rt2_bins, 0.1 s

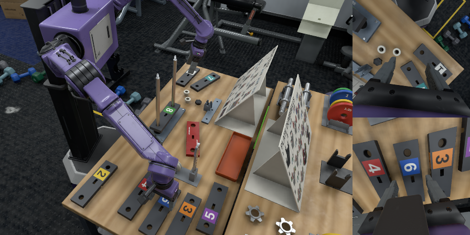R 547 -550 797, -1 0 -100, 96 -28 -1, 70. L 512 170 883, -24 -7 -97, -28 96 0, 73. Base. Camera 655 -990 1631, -12 71 -69, 98 21 5

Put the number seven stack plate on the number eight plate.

0 128 128 127 128 128 128 65 128 128 128 128 128 128 56 128 128 128
